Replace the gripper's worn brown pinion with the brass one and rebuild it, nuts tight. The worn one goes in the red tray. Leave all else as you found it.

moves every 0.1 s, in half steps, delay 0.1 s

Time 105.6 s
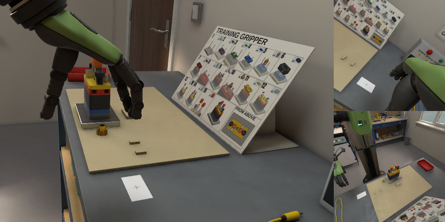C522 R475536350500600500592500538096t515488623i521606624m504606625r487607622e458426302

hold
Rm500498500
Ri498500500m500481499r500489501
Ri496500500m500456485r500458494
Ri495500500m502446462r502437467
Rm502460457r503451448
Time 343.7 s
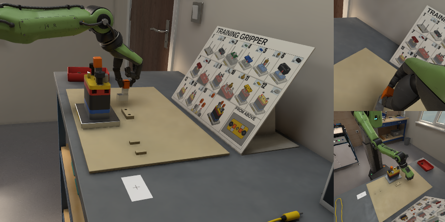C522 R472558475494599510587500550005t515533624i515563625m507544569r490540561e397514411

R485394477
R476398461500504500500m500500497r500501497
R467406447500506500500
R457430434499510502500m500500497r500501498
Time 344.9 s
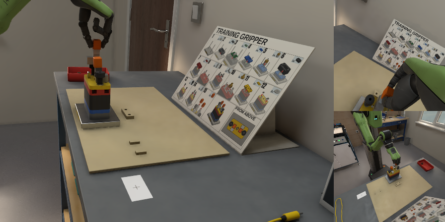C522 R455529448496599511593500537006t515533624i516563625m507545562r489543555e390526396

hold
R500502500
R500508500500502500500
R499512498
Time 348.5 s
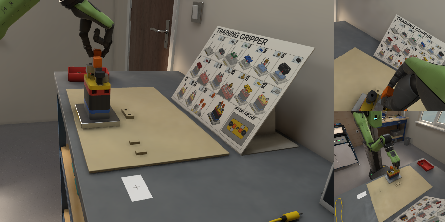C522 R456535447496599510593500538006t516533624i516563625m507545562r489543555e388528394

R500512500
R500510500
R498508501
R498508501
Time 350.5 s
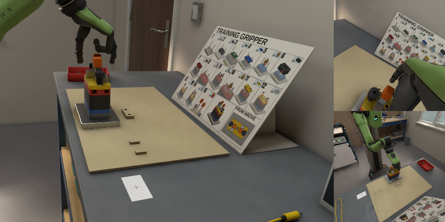C522 R456539447496599510593500538047t515504625i515589625m506544573r490541565e386529393

hold
R500486500
R500460500
R494434500499496496500
R484418496498490492500
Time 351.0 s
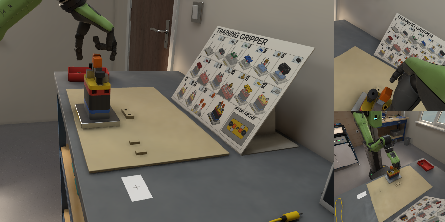C522 R455533447496599510593500538047t515504625i515589625m506544574r490540566e389527395

R470410492496482487500
R459406487494476481500
R459412487494474479500
R465428490493478483500
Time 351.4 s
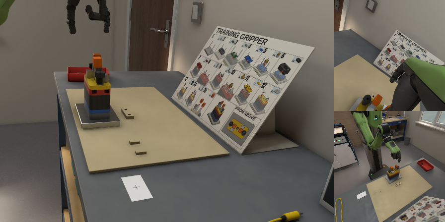C522 R449514445507599507586490550047t515504625i515589625m506544574r490540566e391524399

R477454494495484489500
R489480499
hold
hold
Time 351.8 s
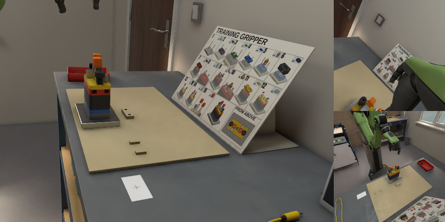C522 R445506444513599505580486559047t515504625i515589625m506544574r490540566e392523401

hold
hold
hold
hold
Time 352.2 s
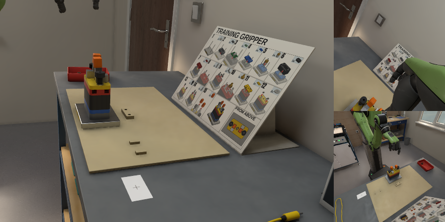C522 R445506444513599505580486559047t515504625i515589625m506544574r490540566e392523401

hold
hold
hold
hold
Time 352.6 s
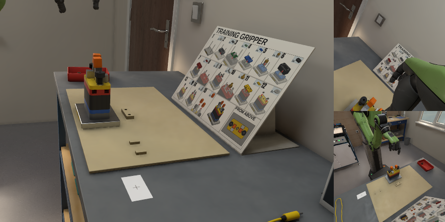C522 R445506444513599505580486559047t515504625i515589625m506544574r490540566e392523401

done
